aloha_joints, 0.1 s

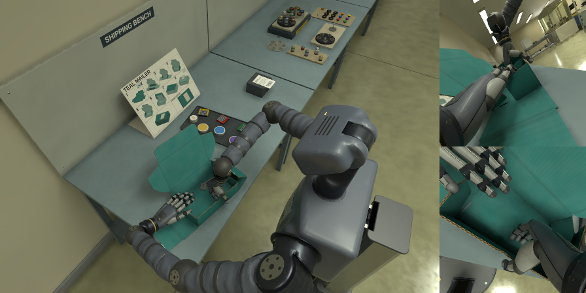R joints 65 36 -96 110 55 -79 97, 402 -95 30, -46 15 -87, 84 -26 -49, 52, tips 15 11 124, 21 76 125, 4 80 124, -12 79 121, -28 81 109. L joints 48 13 -55 32 122 -88 -107, 509 47 12, -26 -53 -81, 19 79 -58, 30, tips 55 -104 75, 27 -143 97, 5 -154 102, -18 -145 98, -40 -124 84. Torso joints 795. Base. Camera 107 454 1152, 30 -56 -77, -88 -47 -1
[0.843, 0.231, -0.964, 0.566, 2.123, -1.536, -1.865, 0.31, 0.055, -0.104, 0.075, 0.027, -0.143, 0.097, 0.005, -0.154, 0.102, -0.018, -0.145, 0.098, -0.040, -0.124, 0.084, 1.128, 0.625, -1.678, 1.917, 0.961, -1.373, 1.691, 0.54, 0.015, 0.011, 0.124, 0.021, 0.076, 0.125, 0.004, 0.080, 0.124, -0.012, 0.079, 0.121, -0.028, 0.081, 0.109, 0.795, 0.000, 0.000, 0.000]

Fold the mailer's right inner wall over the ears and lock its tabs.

[0.848, 0.218, -0.979, 0.538, 2.110, -1.576, -1.876, 0.32, 0.055, -0.103, 0.075, 0.027, -0.144, 0.096, 0.005, -0.154, 0.102, -0.017, -0.145, 0.098, -0.040, -0.123, 0.086, 1.123, 0.625, -1.680, 1.903, 0.972, -1.366, 1.678, 0.59, 0.015, 0.013, 0.124, 0.021, 0.082, 0.125, 0.004, 0.084, 0.125, -0.012, 0.079, 0.121, -0.028, 0.081, 0.109, 0.794, 0.000, 0.000, 0.000]
